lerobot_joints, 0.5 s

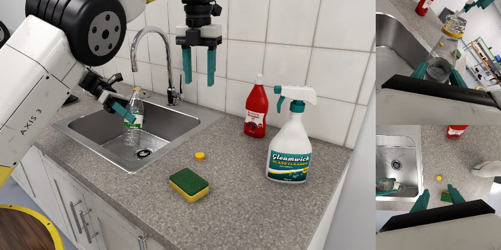R joints -1 44 15 42 -19 96 -5, 722 -129 1165, 0 0 -100, 26 -97 0, 55. L joints 30 49 17 83 45 71 -93, 674 119 987, 6 -91 -42, -82 -29 50, 58. Camera 182 -557 1384, 66 59 -46, 65 -76 -4
{"right_j1.pos": -1.4, "right_j2.pos": 43.6, "right_j3.pos": 14.6, "right_j4.pos": 42.4, "right_j5.pos": -19.0, "right_j6.pos": 96.2, "right_j7.pos": -4.8, "right_grip.pos": 50, "left_j1.pos": 29.5, "left_j2.pos": 49.3, "left_j3.pos": 17.1, "left_j4.pos": 82.7, "left_j5.pos": 44.5, "left_j6.pos": 71.2, "left_j7.pos": -93.3, "left_grip.pos": 52}

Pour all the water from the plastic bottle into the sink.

{"right_j1.pos": -1.4, "right_j2.pos": 43.6, "right_j3.pos": 14.6, "right_j4.pos": 42.4, "right_j5.pos": -19.0, "right_j6.pos": 96.2, "right_j7.pos": -4.8, "right_grip.pos": 50, "left_j1.pos": 31.6, "left_j2.pos": 56.5, "left_j3.pos": 20.7, "left_j4.pos": 81.5, "left_j5.pos": 37.1, "left_j6.pos": 62.5, "left_j7.pos": -125.7, "left_grip.pos": 43}
